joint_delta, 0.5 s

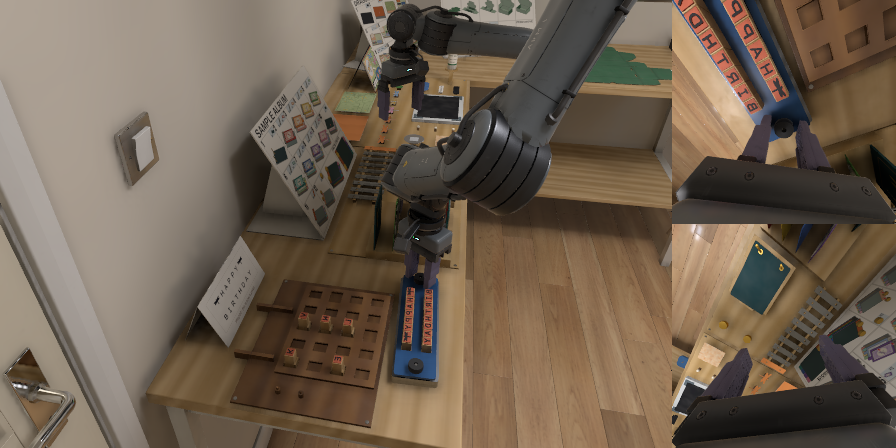R joints -15 4 -1 117 15 -102 32, 340 -272 210, 0 0 -100, 71 71 0, 94. L joints 27 35 -85 92 -48 -48 0, 246 149 40, 0 0 -100, 82 -57 0, 36. Torso joints 770. Base. Camera 238 953 735, 18 -79 -58, -98 -20 -2

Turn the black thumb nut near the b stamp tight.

R500500500499500501500500 L362489689500496432952500 B500500500
